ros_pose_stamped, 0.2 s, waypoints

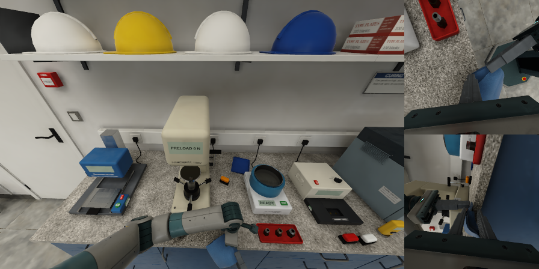R 334 -149 865, 94 34 -7, -6 -2 -100, 33. L 399 -132 881, 4 -13 -99, -98 17 -6, 0. Camera 141 2 1659, 83 2 -56, 3 -100 0
right_pose: {position: {x: 0.3336, y: -0.1494, z: 0.8653}, orientation: {x: -0.597, y: 0.419, z: -0.391, w: 0.560}}
right_gripper: {position: 0.0329}
left_pose: {position: {x: 0.3990, y: -0.1320, z: 0.8812}, orientation: {x: 0.642, y: -0.764, z: 0.062, w: 0.025}}
left_gripper: {position: 0.0000}

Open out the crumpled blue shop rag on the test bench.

right_pose: {position: {x: 0.3334, y: -0.1489, z: 0.8653}, orientation: {x: -0.598, y: 0.419, z: -0.392, w: 0.560}}
right_gripper: {position: 0.0299}
left_pose: {position: {x: 0.3981, y: -0.1316, z: 0.8794}, orientation: {x: 0.642, y: -0.764, z: 0.061, w: 0.026}}
left_gripper: {position: 0.0013}
